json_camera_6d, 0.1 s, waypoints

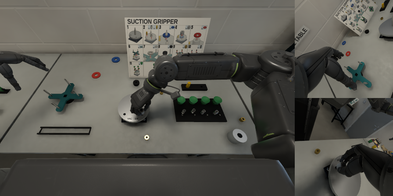R -23 53 449, -1 54 84, -86 43 -28, 15, tips 13 25 104, 20 51 105, 5 54 105, -9 36 47, -18 35 43. L -396 -71 371, 0 54 84, -43 76 -49, 81, tips 13 10 103, 18 -89 104, 3 -90 105, -11 -90 102, -24 -88 86. Base. Head 0 57. Camera 496, 0 -54 -84
{"right": {"position": [-0.023, 0.053, 0.449], "rotation": [0.508, 0.729, -0.459, -0.861, 0.427, -0.276], "gripper": 0.015, "thumb": [0.013, 0.025, 0.104], "index": [0.020, 0.051, 0.105], "middle": [0.005, 0.054, 0.105], "ring": [-0.009, 0.036, 0.047], "little": [-0.018, 0.035, 0.043]}, "left": {"position": [-0.396, -0.071, 0.371], "rotation": [0.902, 0.363, -0.232, -0.431, 0.760, -0.486], "gripper": 0.081, "thumb": [0.013, 0.010, 0.103], "index": [0.018, -0.089, 0.104], "middle": [0.003, -0.090, 0.105], "ring": [-0.011, -0.090, 0.102], "little": [-0.024, -0.088, 0.086]}, "base": [0.000, 0.000, 0.000], "head": [0.001, 0.999]}

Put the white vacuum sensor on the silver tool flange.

{"right": {"position": [-0.021, 0.058, 0.452], "rotation": [0.507, 0.749, -0.426, -0.861, 0.418, -0.290], "gripper": 0.001, "thumb": [0.014, 0.037, 0.101], "index": [0.019, 0.047, 0.103], "middle": [0.005, 0.047, 0.102], "ring": [-0.009, 0.036, 0.047], "little": [-0.018, 0.034, 0.044]}, "left": {"position": [-0.396, -0.071, 0.371], "rotation": [0.906, 0.353, -0.235, -0.424, 0.760, -0.492], "gripper": 0.081, "thumb": [0.013, 0.010, 0.103], "index": [0.018, -0.089, 0.104], "middle": [0.003, -0.090, 0.105], "ring": [-0.011, -0.090, 0.102], "little": [-0.024, -0.088, 0.086]}, "base": [0.000, 0.000, 0.000], "head": [-0.007, 0.996]}
